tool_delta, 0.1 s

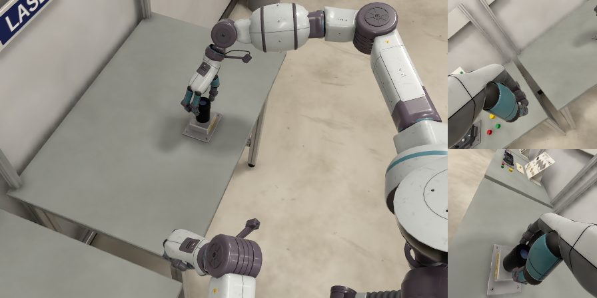R -25 1125 975, 0 100 1, -70 1 -71, 58, tips 21 19 153, 30 97 155, 6 97 154. L -45 1010 376, -1 100 1, 89 1 -46, 0, tips 21 -51 153, 30 -66 154, 6 -64 154. Camera 1243, 3 82 57, 100 -4 0

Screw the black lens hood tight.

R500501500500502479499t500500500i500500500m500500500 L500500500500500500500t500498500i500502500m500500500
